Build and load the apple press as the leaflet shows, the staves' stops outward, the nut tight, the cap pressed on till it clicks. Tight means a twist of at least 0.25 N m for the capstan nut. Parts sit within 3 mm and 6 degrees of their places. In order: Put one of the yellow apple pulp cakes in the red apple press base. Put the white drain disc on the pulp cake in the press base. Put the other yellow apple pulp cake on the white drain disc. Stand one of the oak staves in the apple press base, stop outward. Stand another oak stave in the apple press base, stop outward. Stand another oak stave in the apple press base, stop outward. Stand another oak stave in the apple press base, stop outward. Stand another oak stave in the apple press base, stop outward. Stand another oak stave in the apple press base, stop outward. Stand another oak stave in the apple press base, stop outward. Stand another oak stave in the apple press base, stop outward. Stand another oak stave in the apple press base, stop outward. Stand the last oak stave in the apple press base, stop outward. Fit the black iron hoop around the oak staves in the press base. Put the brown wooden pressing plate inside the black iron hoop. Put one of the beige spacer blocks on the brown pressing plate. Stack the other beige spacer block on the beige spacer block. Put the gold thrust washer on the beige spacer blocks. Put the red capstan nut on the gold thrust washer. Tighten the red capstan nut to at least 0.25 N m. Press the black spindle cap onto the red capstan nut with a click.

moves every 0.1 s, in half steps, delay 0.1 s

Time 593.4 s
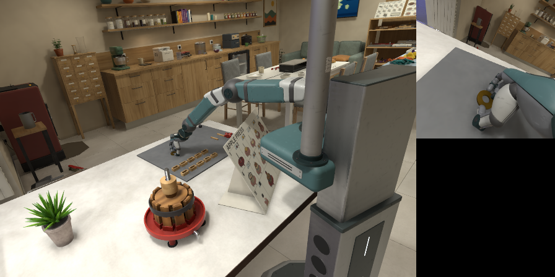C524 R435661558476596486451500587024t517520606i517573607m506544574e520562495

Rm500500499
Rt499502499i500497499m500500497
Rt500503499
Rt501504499m500500497
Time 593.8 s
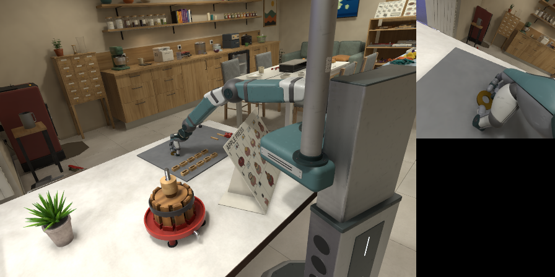C524 R435661558476596486451500587023t516520606i517572608m506544573e520562495

Ri501496499m500500497
Rm500500497
Rm500500497
R500500500
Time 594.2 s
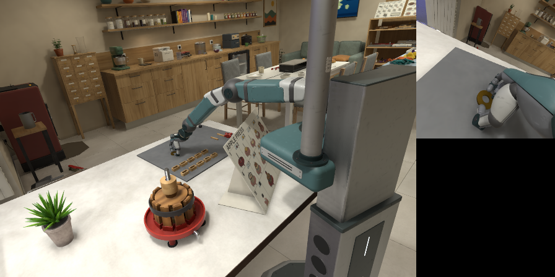C524 R435661558476596486451500587023t517520606i517572608m506544569e520562495

R500492500t499502499i500497499m500500497
R500486500
R500480500m500500499
R501476499m500500501
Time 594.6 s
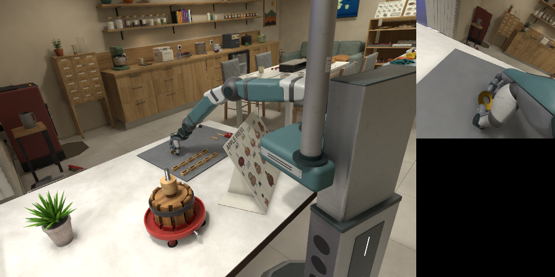C524 R435659558476596486451500587022t517521606i517572607m506544566e520560495

R500462497
R498450493
R500450476500496500500
R500454455500494500500
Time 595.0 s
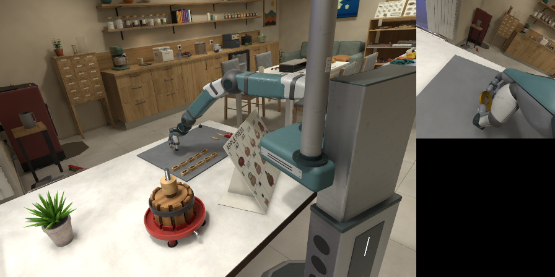C524 R435651557476596486451500587021t516521606i517572607m506544567e520553495

R501454429500492500500
R500450406499488499500
R502444392499486499500
R500440382499484499500t500502500i500496499
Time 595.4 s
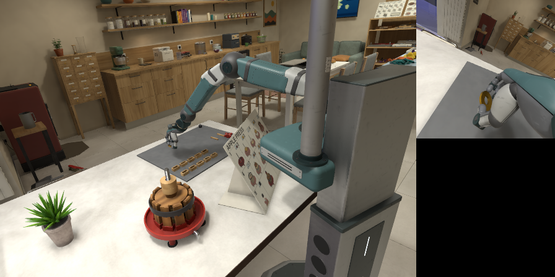C524 R436641541477596485445500583021t516521606i517572607m506544567e520536489

R500438380499484499500
R498438378499482499500t501503500i501496499m500500499
R498438378499482499500i501496499m500500498
R500440377499482499500
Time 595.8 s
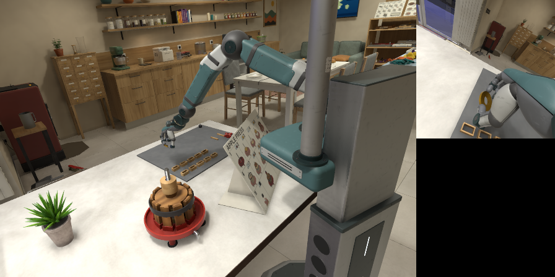C524 R436628517479596482436500576021t517521607i517571607m506544567e522517478

R500438377499482499500
R498438375499480499500t499504499
R497438377499480499500
R497440377499480499500
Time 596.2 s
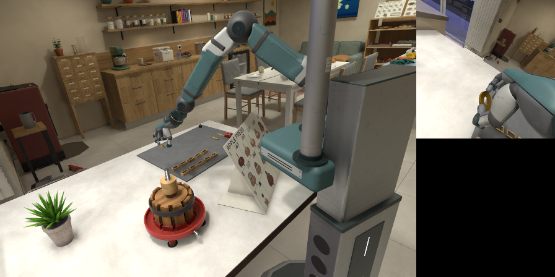C524 R437614489482596479425500566021t517521607i517571608m506544565e528501462

R498438375499478499500
R501440372500478500500
R509446372500478500500
R518456371499476499500
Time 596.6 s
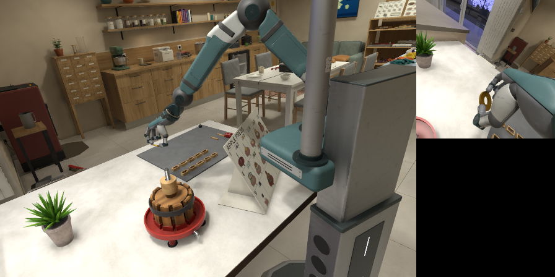C524 R438603467484596477416500555021t516521607i517571608m506544565e533494453

R529466371499476499500
R540478370499476499500
R548488377499476499500
R550496386499478499500
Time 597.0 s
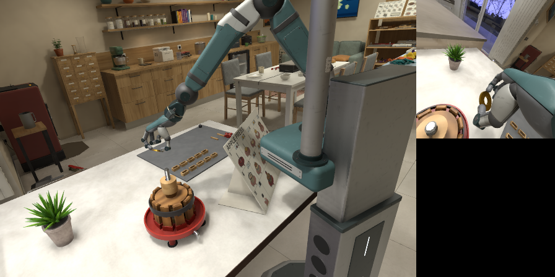C524 R445597442489596475408500540021t516521607i517571608m506544565e541487444

R543502407499482499500
R532506427499486499500
R518518452500490500500
R511528472t501503498i500497499
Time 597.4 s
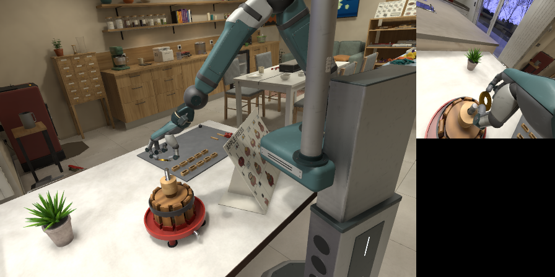C524 R454598424493596474404500528021t516521607i517571608m506544565e546484437

R505522486t501502499
Rm500500501
R501500499500500500500i500497499m500500502
hold
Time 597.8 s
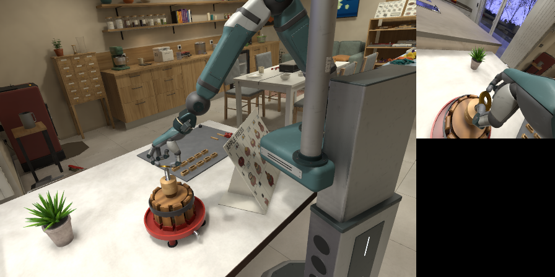C524 R454601422493596473404500527021t517521607i517571608m506544566e544485437

hold
R501494499501498501500
R501490499504496501500
R501492499507490501500
R500498497511484502500
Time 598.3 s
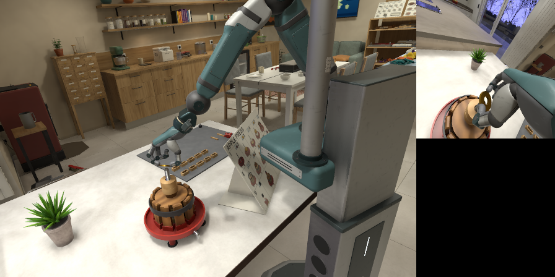C524 R454600422493596474403500526021t517521607i517571608m506544567e545485437

R500500494516478503500
R502500494520474504500
R502500494521472503500
R502500494521472503500
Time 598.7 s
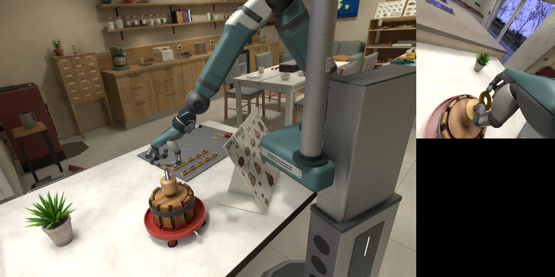C524 R454600422494599484401495511021t517521607i517571608m506544567e545485436

R501500496523470504500
R503500497523472504500
R503500497521472503500
R503500497523472504500
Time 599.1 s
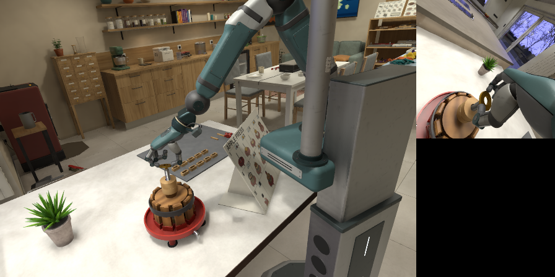C524 R455600422493600501401493486021t517521607i517571608m506544567e546485435

R501500499523472504500
R504500498521474503500
R504500498520476504500
R503502497517478505500
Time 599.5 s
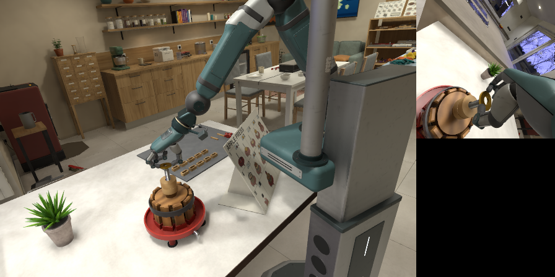C524 R455600422489598514406494468021t517521607i517571608m506544567e546484435

R501502499514482502500
R501500499510488501500
R500498500504494501500
hold
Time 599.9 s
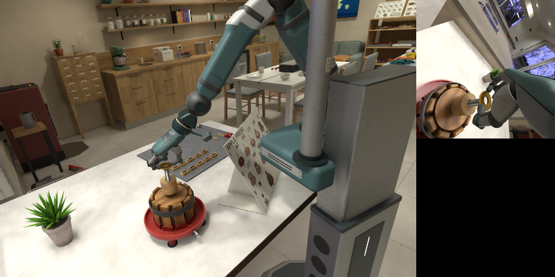C524 R455601422484596523411496455021t517521607i517571608m506544567e546484434

hold
hold
R501506501506494500500
R500512503510490498500
R499516501507492498500
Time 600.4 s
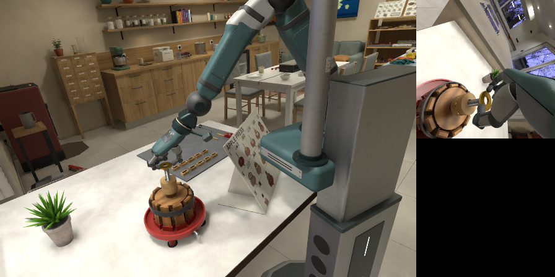C524 R455601422483596524412497453021t517521607i517571608m506544567e546485434

R500516500t499502499m500500501
R501516501
R501514501
hold
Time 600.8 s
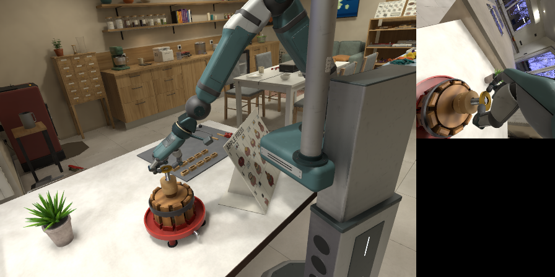C524 R455605423483595527414499450021t517521607i517571608m506544568e543486434

R500504500
hold
hold
hold
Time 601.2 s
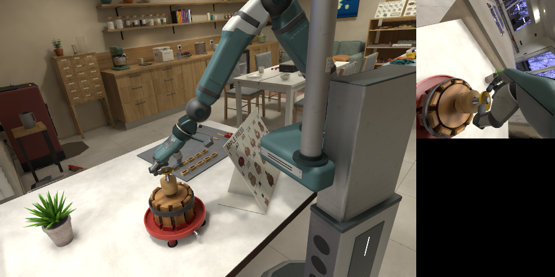C524 R455606423483595527414499450021t517522607i517571608m506544568e542487434

R500504500494508500500
R500512500487516499500
R499518501483522498500
R499518501481524497500
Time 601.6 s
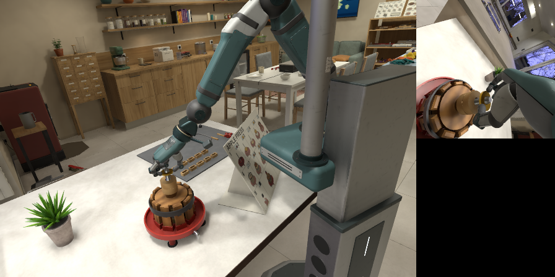C524 R455607422486597522410496456021t517522607i517571608m506544568e541487434

R500516500486518498500
R500516500490512499500
R500520500
R501524501
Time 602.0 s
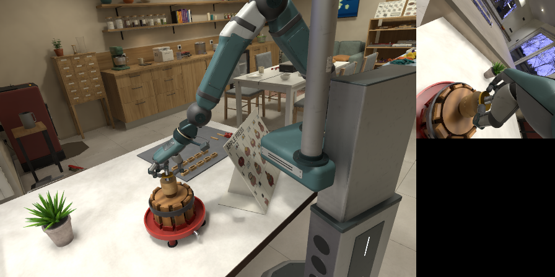C524 R455609422488598514406493468021t517521607i517571608m506545566e539488434

R503524500
Rt500503499i501497499m500499502
Rt500504499m500499502
Rm500499501
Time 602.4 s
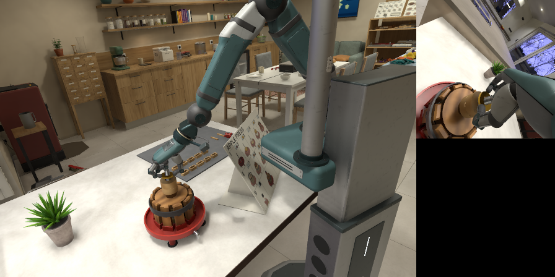C524 R454610422488598514406493468022t517521607i517570607m506546564e539489434

Rt499504498i500497499
R504514501
R504508501
R504502501m500498501
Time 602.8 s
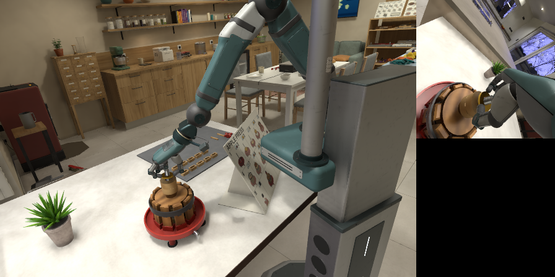C524 R454610422489598514405494468023t518521607i517570607m506547563e539489434

R504498501t499503499i500498499m500499501
R503498500t500501500i500499500m500501500
Rt500498500i500501500
Rt500496500i500503500
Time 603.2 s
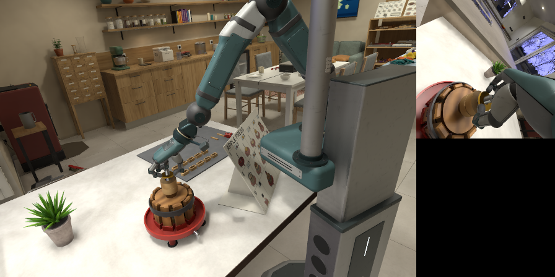C524 R455609422489598514405494468022t518521607i517571608m506546564e539488434

Rt499493501i499507500m500500501
Rt498493503i498509503m500499504
Rm500499505
Rm500496506
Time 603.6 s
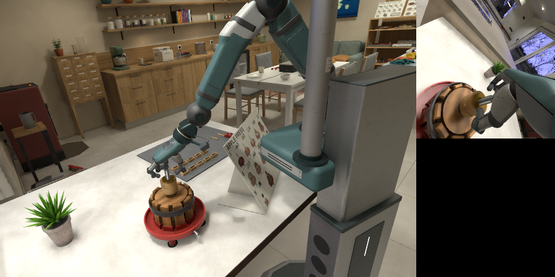C524 R455609422489598514405494468034t516513609i515579610m506546567e539488434

Rt499500500i500501500m500498507
Rm500498506
Rm500500508
Rm500500506
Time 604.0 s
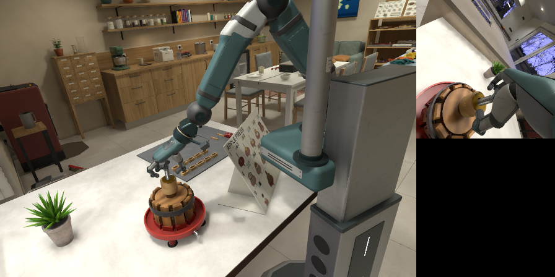C524 R455608422489598514405494468033t515513610i515580610m506542571e540488434

Rm500501506
R500504500m499502506
R501488499
R501468496m499502506
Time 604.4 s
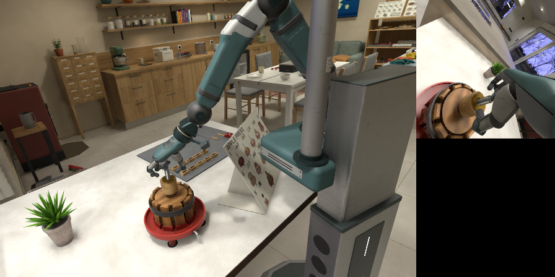C524 R455608422489598514405494468033t515513610i515580610m506542575e540488434

R506444490500498500500m500501501
R512428487500496500500m500500497
R513436485m501500496
R509454487500498500500
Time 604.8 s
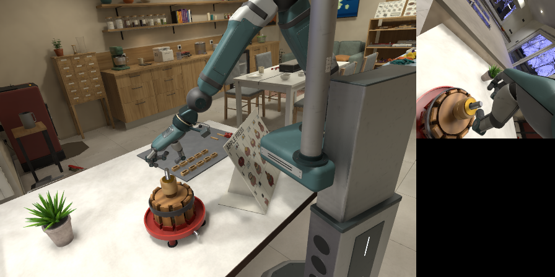C524 R457596420488598514406493466034t515513610i515580610m506544577e548483435

R505476491
hold
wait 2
Rt500500501i500501502
Rt501496507i501507509m499501511
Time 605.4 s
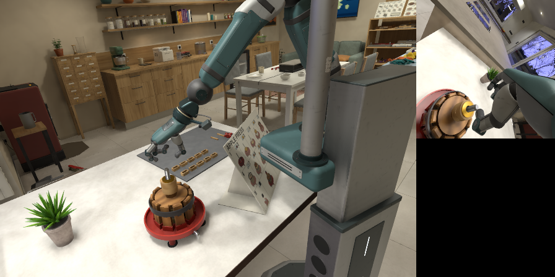C524 R458592419488598513406494466034t515513610i515580610m507544575e553481435

Rt501488513i502516514m498514534
Rt500480512i506521511m499537546
Rt499480506i506514505m501557537
Rt501487501i506505501m502544517
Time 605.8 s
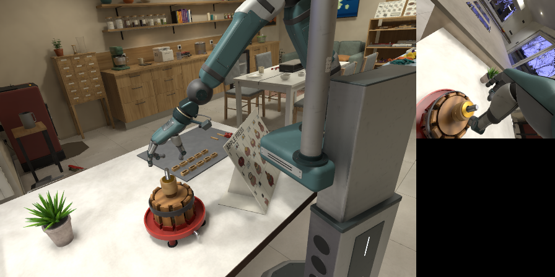C524 R458592419488598513406494466081t515494623i520603625m505577622e553481435

Rt501495500i504503499m501526502
Rt500497500m500512500
Rm500507500
R500500503t499505501i500496501m500495500
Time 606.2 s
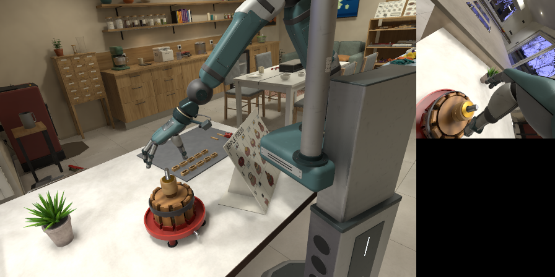C524 R458592419488598513406494466096t516488623i524605624m506604625e553481435

R505504515499506499500t499512502i500483502m500489500
R512510535496512499500t499515501m500489500
R521516564493522502500t500512500i500488500m500488500
R530522590490532502500t500509500i500491500m500488500
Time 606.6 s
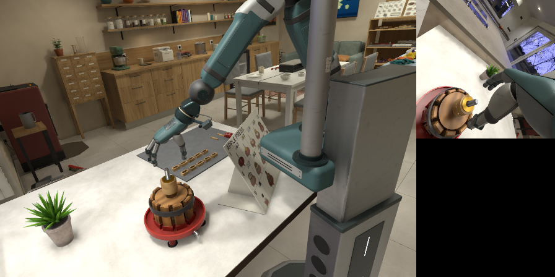C524 R459593423489599512404493471076t515501625i524590626m506594625e554481436

R535528611487540502500t500504500i500497500m500494500
R539530625486546501500t500505500i500496500m500495500
R542532633487548502500t500503500i500500499m500499500
R542534636486550504500t500501500i500499500m500498500
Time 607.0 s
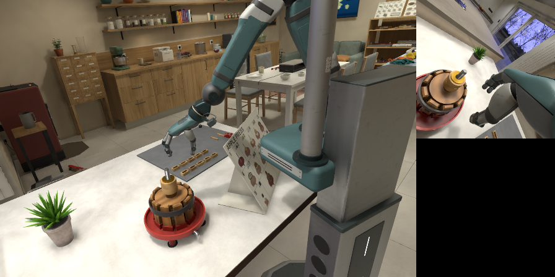C524 R467599446491599505400491502061t515508625i524584626m506585625e555480441

R544534638488552505500t500501500i500499500m500498500
R545534636488552505500t500505499i500497500m500496499
R545532636489552506500t500500499i500499500m500499500
R547534637488552508500t500501500
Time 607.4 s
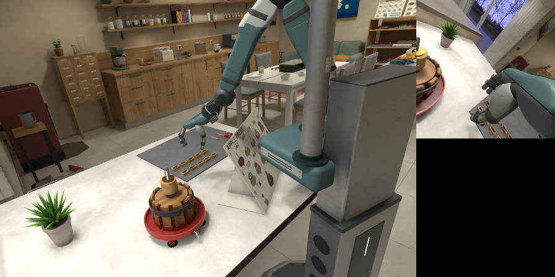C524 R476607476487599498411489543055t515512624i524582625m506581625e552482452

R547534637489550509500
R548534639489550509500
R548534639489550509500
R549534637491548510500
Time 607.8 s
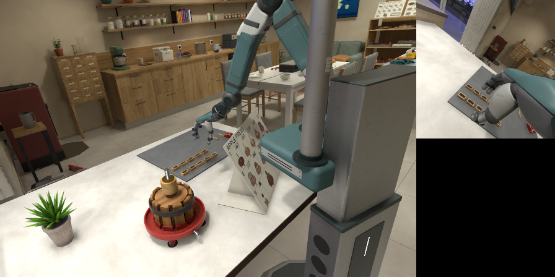C524 R484613499480598495430489570057t515511624i524583625m506582625e550485462

R551534636492546512500
R551534636492546512500
R551534636492544512500
R551534633494542513500
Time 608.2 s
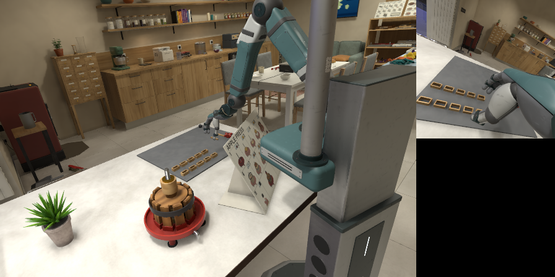C524 R493621530469595497461491592056t515511624i524583625m506582625e549494480

R549534632494542513500
R551534633492540515500
R551534633495538514500
R551534633497538516500
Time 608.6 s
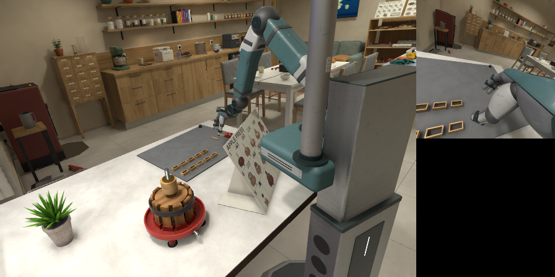C524 R502628557459591502490493599056t515511624i524583625m506582625e551504494

R550536630497536516500
R550536630497534516500
R549532623497532516500
R544530614497528513500
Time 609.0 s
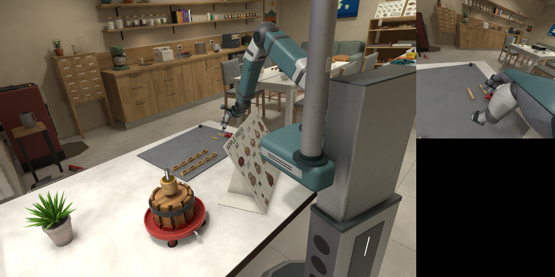C524 R511635583450586510515498599056t515511624i524583625m506582625e555517507

R537536594498522511500
R530546575499518510500
R521552545
R513548522501504501500
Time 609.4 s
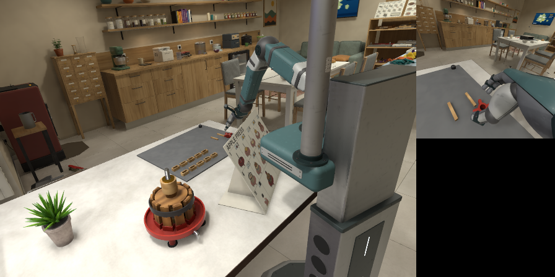C524 R516642598446583515527501596056t515511624i524583625m506582625e557527513

R506532508501502501500
hold
hold
hold
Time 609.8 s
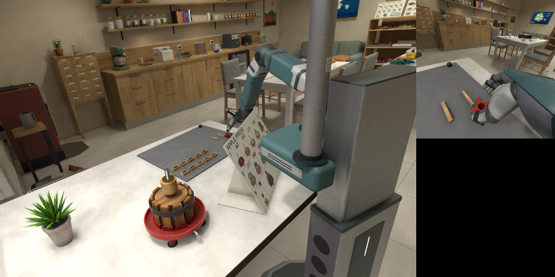C524 R517647600446583516529500596056t515511624i524583625m506582625e557533516

hold
R500518500
R501536499501500501500t500505500i500495500m500495500
R500544497
R501538499500502503500i500495500m500495500
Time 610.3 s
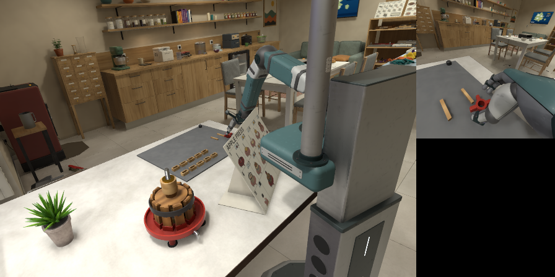C524 R517651599446582516529500596055t515512625i524582626m506582626e557536517

R500522500t500504500i500495500m500495500
R500508500t500504500i500495500m500495500
R500506497500500500500t500504500i500495500m500495500
Rt500504500i500495500m500495500
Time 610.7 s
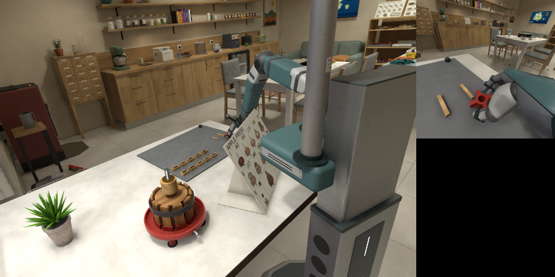C524 R517656600445582517530500596043t515517625i524575626m507576625e557541518

Rt500504500i500495500m500495500
Rt500504500i500494500m499495500
Rt500505500i500494500m499495500
Rt500505500i500494500m499494500
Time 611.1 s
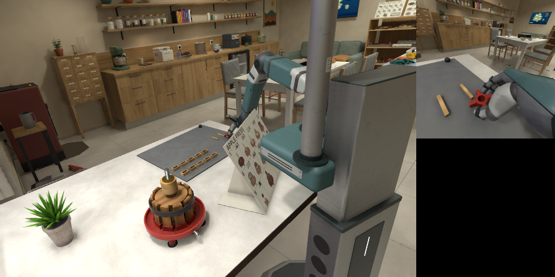C524 R517656600445581518529499596033t516522625i524568626m507572625e557541518

Rt500505500i500494500
Rt499500500i500499500m500494500
Rt500507498i499496498m499496498
Rt501515496i499493497m499493497
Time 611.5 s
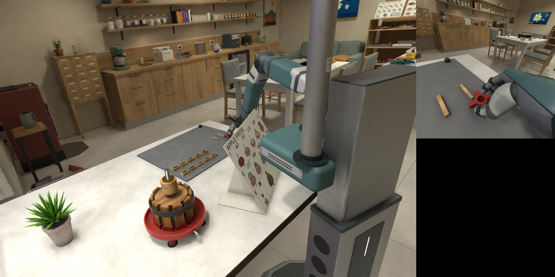C524 R517656600445581518529499596028t515524625i524565626m507569626e557541518

Rt502522494i499490497m499491497
Rt502520494m499491497
hold
Ri498489497
